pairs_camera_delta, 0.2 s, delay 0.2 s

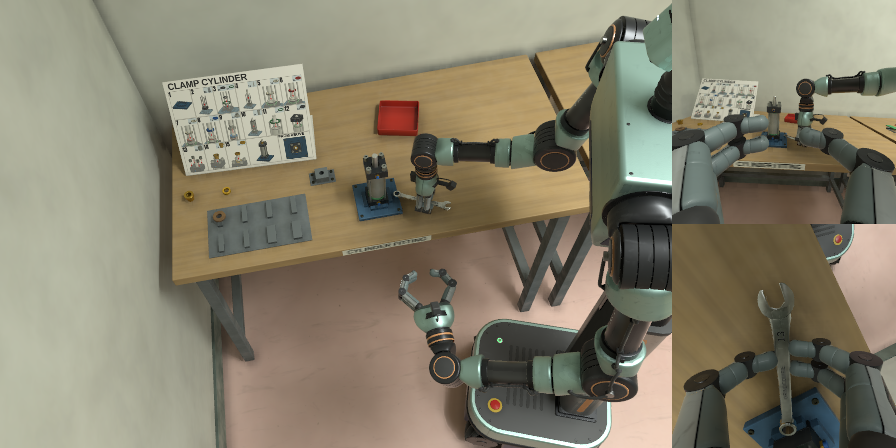R 269 -58 1735, 16 56 81, -37 80 -47, 10, tips 0 -15 129, 12 12 130, -12 12 130. L 202 110 1387, -17 -87 46, 98 -19 1, 29, tips 0 24 129, 12 -23 131, -12 -23 131. Base. Camera 2317, -9 -54 -84

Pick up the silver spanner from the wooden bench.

R: position x=+1 y=-23 z=-19 rotation rx=+1.3 ry=+2.5 rz=+4.4 grip=-10 thumb thumb_x=+0 thumb_y=+5 thumb_z=-3 index index_x=+0 index_y=-5 index_z=-2 middle middle_x=+0 middle_y=-4 middle_z=-3 | L: position x=+0 y=+0 z=+0 rotation rx=+0.0 ry=+0.0 rz=+0.0 grip=-1 thumb thumb_x=+0 thumb_y=+0 thumb_z=+0 index index_x=+0 index_y=+1 index_z=+0 middle middle_x=+0 middle_y=+0 middle_z=+0 | base forward=+0 left=+0 turn_left=+0.0
